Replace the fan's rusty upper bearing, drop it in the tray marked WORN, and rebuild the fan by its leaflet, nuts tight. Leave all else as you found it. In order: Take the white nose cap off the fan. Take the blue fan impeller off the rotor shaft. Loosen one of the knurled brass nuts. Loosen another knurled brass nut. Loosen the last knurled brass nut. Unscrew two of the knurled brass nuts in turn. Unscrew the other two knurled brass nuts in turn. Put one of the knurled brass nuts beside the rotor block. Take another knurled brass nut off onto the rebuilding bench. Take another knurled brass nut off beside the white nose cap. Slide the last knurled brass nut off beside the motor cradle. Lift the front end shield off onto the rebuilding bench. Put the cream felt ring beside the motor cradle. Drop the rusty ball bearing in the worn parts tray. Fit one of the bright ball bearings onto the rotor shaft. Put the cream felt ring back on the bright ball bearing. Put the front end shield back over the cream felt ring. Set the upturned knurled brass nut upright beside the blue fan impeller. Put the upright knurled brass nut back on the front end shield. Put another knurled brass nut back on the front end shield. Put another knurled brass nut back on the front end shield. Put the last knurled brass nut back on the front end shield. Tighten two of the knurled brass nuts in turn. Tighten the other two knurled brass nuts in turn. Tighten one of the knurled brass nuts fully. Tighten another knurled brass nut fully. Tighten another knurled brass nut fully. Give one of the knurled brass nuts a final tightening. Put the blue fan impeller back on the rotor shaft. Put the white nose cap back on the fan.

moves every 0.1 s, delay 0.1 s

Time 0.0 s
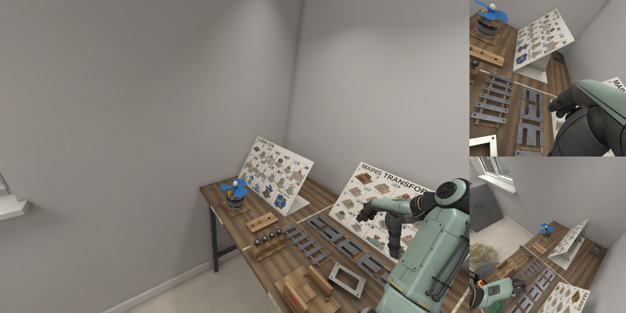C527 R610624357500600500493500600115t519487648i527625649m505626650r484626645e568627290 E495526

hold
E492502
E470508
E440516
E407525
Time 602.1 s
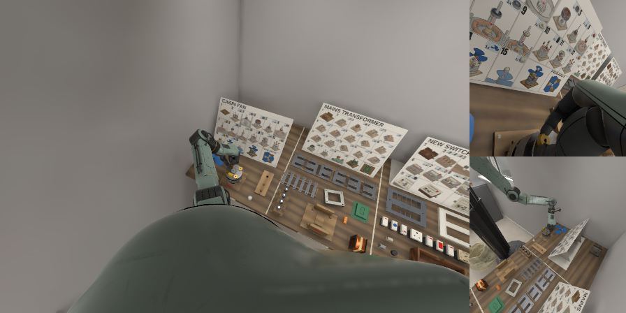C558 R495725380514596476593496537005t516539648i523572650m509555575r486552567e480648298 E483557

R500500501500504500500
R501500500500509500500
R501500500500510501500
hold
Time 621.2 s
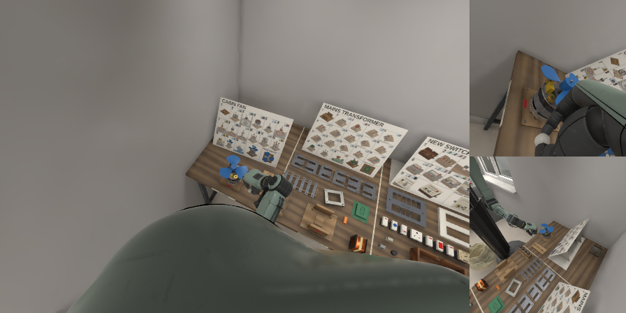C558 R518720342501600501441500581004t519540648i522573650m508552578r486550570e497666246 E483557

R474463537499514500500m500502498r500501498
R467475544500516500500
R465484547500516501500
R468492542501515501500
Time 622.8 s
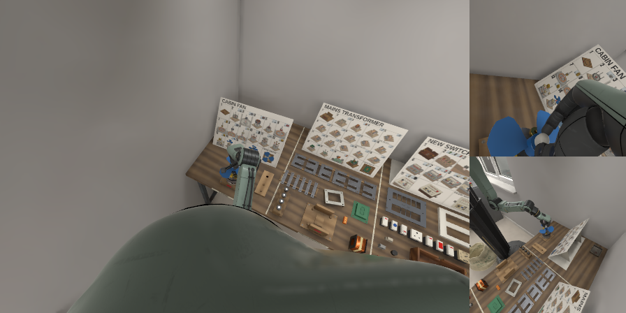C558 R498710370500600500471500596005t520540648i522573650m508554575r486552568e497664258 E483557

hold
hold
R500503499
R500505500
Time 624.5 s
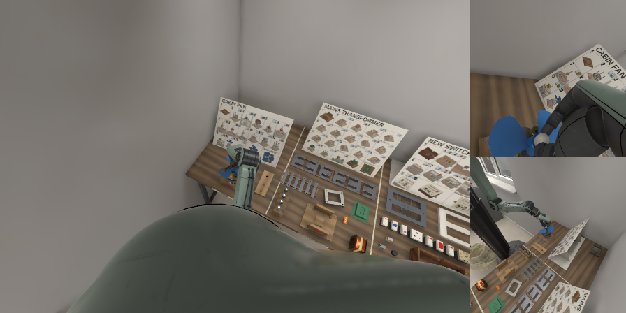C558 R498711369500600500471500596005t520540648i522573650m508554575r486552568e497665258 E483557

Rt501506499i501494499
Rt500499500i500501500
hold
Rt500499499
Ri500501500
Rt500498500i499503500
Rt500492500i499507500m500499504r500498503
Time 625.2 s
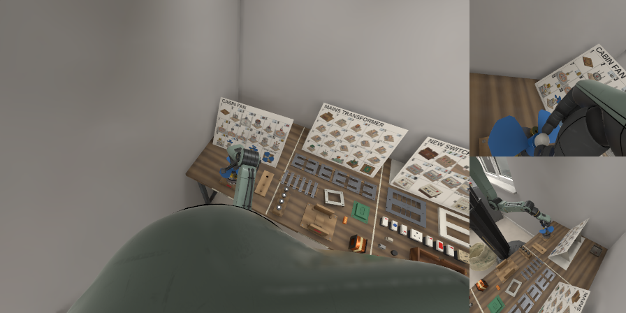C558 R498711369500600500471500596009t520537648i522576650m508554575r486552568e497665258 E483557

Rt500490500i498509499m500498508r500497507
Rt500493500i499505500m500498509r500497508
Rm499499509r500498507
Rr500500505
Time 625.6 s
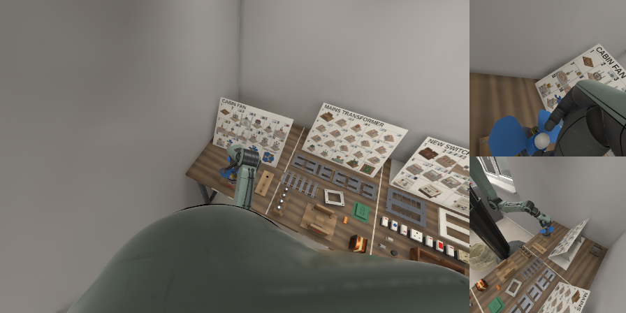C558 R498711369500600500471500596021t520529648i520584650m508552584r486549575e497665258 E483557

Rm500500503r500500504
R500499500t500501500m500501502
R500496500
R500486500
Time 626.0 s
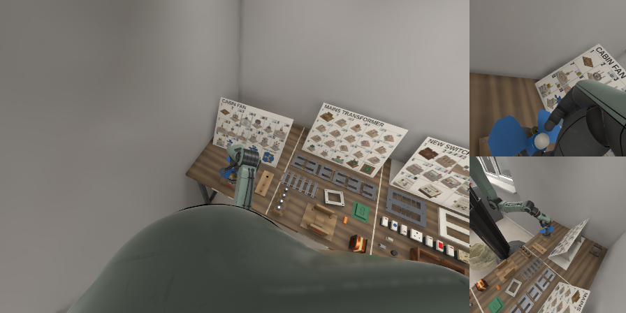C558 R498711369500600500471500596020t520529648i520584650m508552588r486548579e497665258 E483557

R500474500m500500501
R500464500
R500461500
R500465500
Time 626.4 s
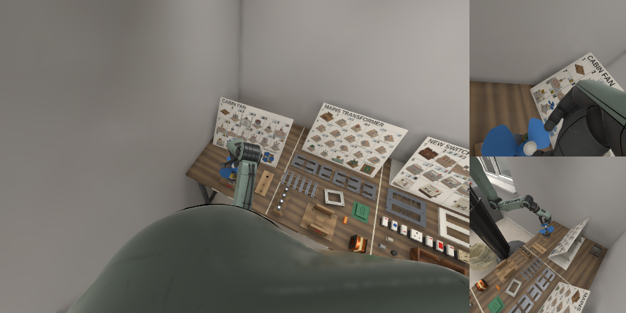C558 R498698369500600501471500596020t520529648i520584650m508552589r486548580e497664259 E483557

R500473500
R500485501
hold
hold
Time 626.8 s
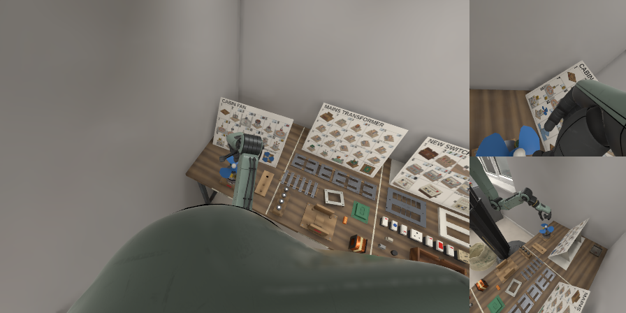C558 R498689370500600500471500596020t520529648i520584650m508552589r486548580e498663263 E483557

hold
hold
hold
hold
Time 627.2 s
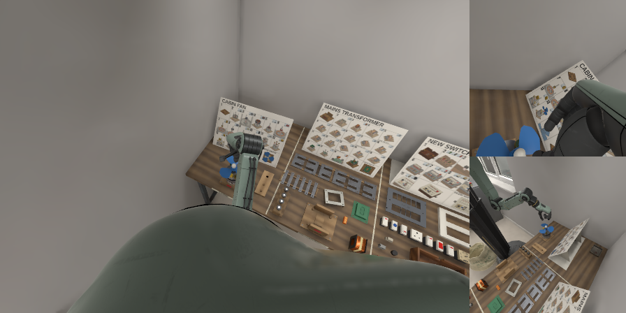C558 R498689370500600500471500596020t520529648i520584650m508552589r486548580e498663263 E483557

hold
hold
hold
hold
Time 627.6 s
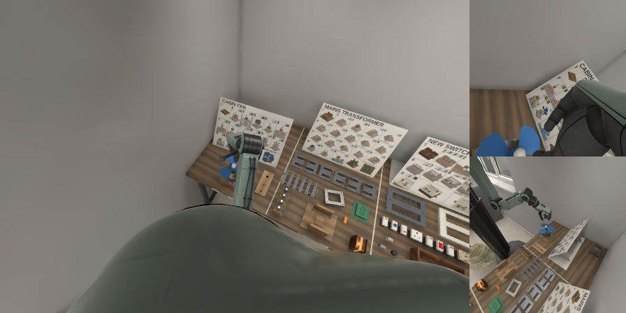C558 R498689370500600500471500596020t520529648i520584650m508552589r486548580e498663263 E483557

done
